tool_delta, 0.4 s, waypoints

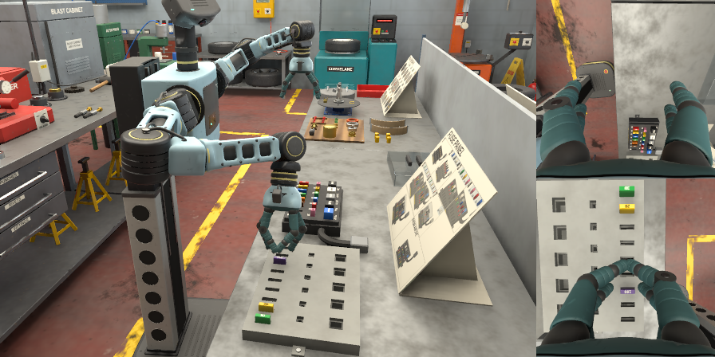R 19 516 802, -8 91 -40, -98 -1 19, 0, tips 19 -3 130, 19 6 132, -19 26 131, -19 -26 131. L 116 344 1552, 0 100 0, 98 0 -19, 112, tips 19 66 131, 19 -66 131, -19 -66 131, -19 66 131. Base. Camera 1473, 0 40 92, 100 1 0

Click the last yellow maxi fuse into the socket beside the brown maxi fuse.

R602504558500502500500t500525484i500459464m500500500r500500500 L500500500500500500500 B500500500
